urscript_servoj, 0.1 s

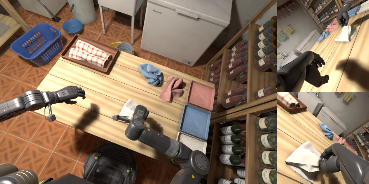R joints 69 29 -79 118 33 -96 83, 444 -51 74, 5 0 -100, 100 -2 5, 0, tips 15 44 122, 22 57 125, 4 52 123, -13 51 121, -27 53 109. L joints 96 89 -104 128 79 -36 7, 390 291 113, 15 -9 -98, -81 56 -17, 36, tips 15 -21 124, 21 -72 125, 4 -73 125, -12 -73 121, -27 -75 109. Torso joints 329. Base. Camera 251 -48 858, 39 5 -92, 34 -93 9
servoj([1.2083, 0.4991, -1.3828, 2.0669, 0.5768, -1.6679, 1.4457]) # right
rq_move(255) # right
set_thumb([0.015, 0.044, 0.122]) # right
set_index([0.022, 0.057, 0.125]) # right
set_middle([0.004, 0.052, 0.123]) # right
set_ring([-0.013, 0.051, 0.121]) # right
set_little([-0.027, 0.053, 0.109]) # right
servoj([1.6711, 1.5610, -1.8114, 2.2295, 1.3778, -0.6280, 0.1166]) # left
rq_move(159) # left
set_thumb([0.015, -0.021, 0.124]) # left
set_index([0.021, -0.072, 0.125]) # left
set_middle([0.004, -0.073, 0.125]) # left
set_ring([-0.012, -0.073, 0.121]) # left
set_little([-0.027, -0.075, 0.109]) # left
set_torso([0.329])
set_base([0.000, 0.000, 0.0000])

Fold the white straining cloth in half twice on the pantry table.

servoj([1.1986, 0.4663, -1.3834, 2.0870, 0.5619, -1.7526, 1.5182]) # right
set_thumb([0.017, 0.053, 0.118]) # right
set_index([0.021, 0.048, 0.122]) # right
set_little([-0.027, 0.054, 0.109]) # right
rq_move(158) # left
set_little([-0.028, -0.075, 0.109]) # left
set_base([0.000, 0.000, 0.0002])
